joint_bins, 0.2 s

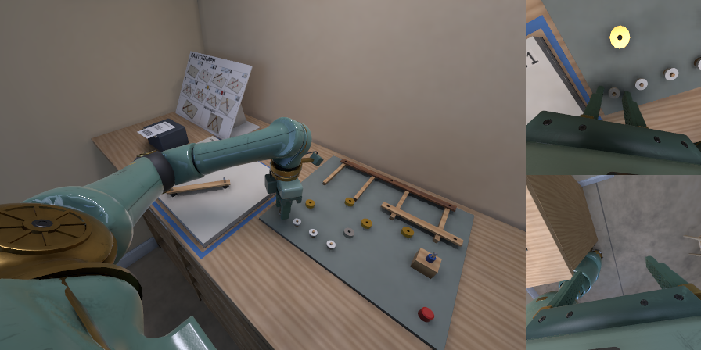R joints 169 83 -133 107 164 -147 83, 381 -469 1098, 0 0 -100, 0 -100 0, 110. L joints 61 51 -48 110 119 -134 63, 473 285 881, 0 0 -100, -56 -83 0, 34. Torso joints 265. Base. Camera 159 59 1310, 56 53 -63, 69 -73 0

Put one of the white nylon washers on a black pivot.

128 128 128 128 128 128 128 255 126 127 128 127 125 130 126 78 128 128 128 128
